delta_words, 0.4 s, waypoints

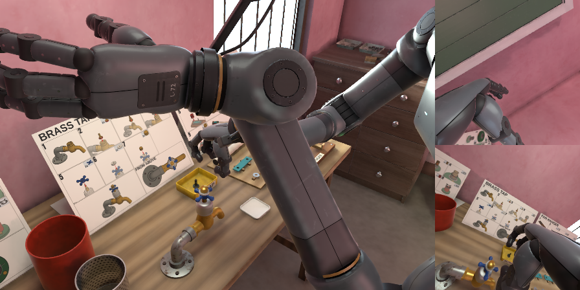R -16 484 645, -14 99 1, -63 -9 77, 23, tips 17 19 108, 26 73 109, 6 44 75, -13 40 67. L -158 96 331, -86 -17 49, 49 2 87, 96, tips 17 13 122, 29 -106 123, 6 -107 125, -18 -107 121. Base. Camera 721, 0 55 84, 100 0 0

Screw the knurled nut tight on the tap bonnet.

R right 40 up 45 away 16 ccw 10 tipleft 10 open 14t500489510i501511509m500500500r500500499 L right 0 B500500500
